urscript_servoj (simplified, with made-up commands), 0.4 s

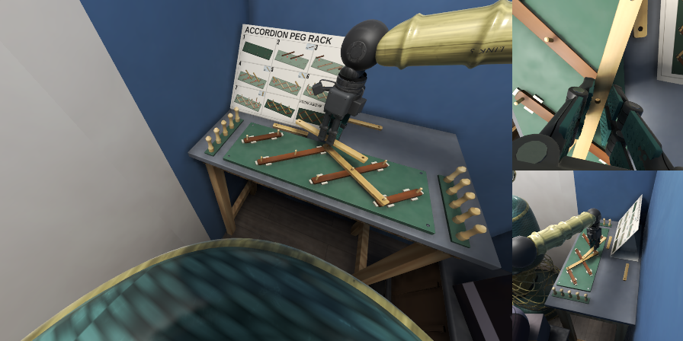R joints 126 24 68 111 119 74 7, 609 49 73, 0 0 -100, 94 -34 0, 19. Torso joints 454. Base. Camera 118 36 435, 56 30 -77, 47 -88 0
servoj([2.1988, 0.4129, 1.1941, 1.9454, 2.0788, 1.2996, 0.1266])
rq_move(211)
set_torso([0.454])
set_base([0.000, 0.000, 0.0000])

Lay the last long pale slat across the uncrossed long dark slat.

servoj([2.2446, 0.3035, 1.1952, 1.9828, 2.1318, 1.2203, 0.4666])
rq_move(255)
